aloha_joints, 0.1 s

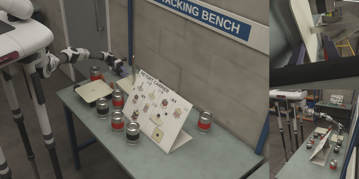R joints -29 74 116 35 0 90 28, 834 -76 851, -20 -96 -19, -4 -19 98, 44. Torso joints 686. Base. Camera -450 -1278 2040, 60 53 -60, 66 -75 0
[-0.513, 1.296, 2.026, 0.614, -0.006, 1.562, 0.492, 0.40, 0.686, 0.000, 0.000, 0.000]

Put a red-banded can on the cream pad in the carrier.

[-0.510, 1.295, 2.025, 0.593, -0.005, 1.579, 0.491, 0.40, 0.686, 0.000, 0.000, 0.000]
